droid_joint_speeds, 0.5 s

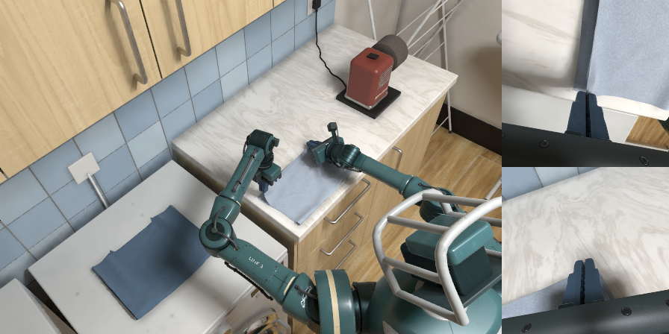R joints 82 -17 -87 29 -125 28 30, 713 179 924, 74 47 -49, 54 -84 0, 2. L joints 94 55 -83 83 91 -102 -15, 507 354 958, -3 1 -100, -69 -73 1, 2. Torso joints 319. Camera -328 339 2069, 64 4 -77, -2 -100 -7

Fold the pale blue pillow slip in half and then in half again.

[0.22, 0.53, 0.04, 0.98, -0.01, 0.50, 0.29, 0.97, 0.07, 0.10, 0.12, 0.28, 0.13, -0.05, 0.24, 0.96, 0.000]
